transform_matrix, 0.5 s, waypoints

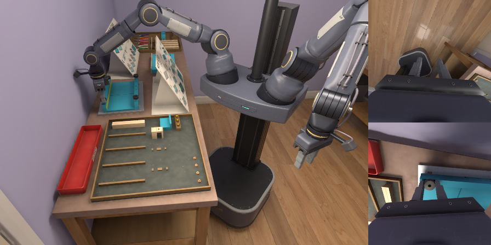R 513 -546 78, 0 0 -100, -52 -85 0, 28. L 378 370 141, 0 0 -100, 91 -42 0, 39. Base. Camera 1025 400 713, -61 -50 -62, -64 77 0
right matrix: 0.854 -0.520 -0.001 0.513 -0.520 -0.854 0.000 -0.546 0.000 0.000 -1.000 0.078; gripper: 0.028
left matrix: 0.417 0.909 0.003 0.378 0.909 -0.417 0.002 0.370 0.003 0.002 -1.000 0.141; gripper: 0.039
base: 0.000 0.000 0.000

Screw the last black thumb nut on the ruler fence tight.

right matrix: -0.056 -0.998 -0.001 0.513 -0.998 0.056 0.001 -0.546 -0.001 0.001 -1.000 0.078; gripper: 0.020
left matrix: 0.415 0.910 0.003 0.378 0.910 -0.415 0.001 0.370 0.002 0.002 -1.000 0.141
